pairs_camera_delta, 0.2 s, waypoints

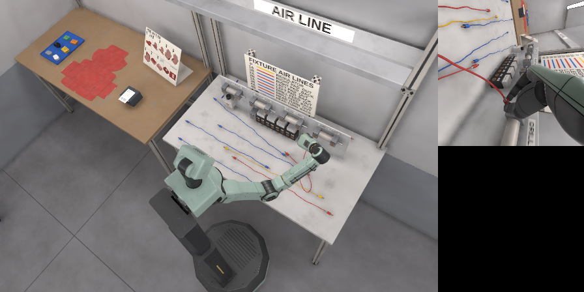R 531 -22 1929, 51 -13 85, -79 -47 40, 1, tips 18 40 149, 22 67 150, 8 53 82, -13 49 73. Base. Camera 1925, -15 -49 -86

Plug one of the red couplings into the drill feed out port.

position x=+8 y=-13 z=+5 rotation rx=-1.0 ry=+0.3 rz=+1.7 grip=+1 thumb thumb_x=+1 thumb_y=+5 thumb_z=-1 index index_x=+0 index_y=-5 index_z=-2 middle middle_x=+0 middle_y=+0 middle_z=+0 ring ring_x=+0 ring_y=+0 ring_z=-1 | base forward=+0 left=+0 turn_left=+0.0
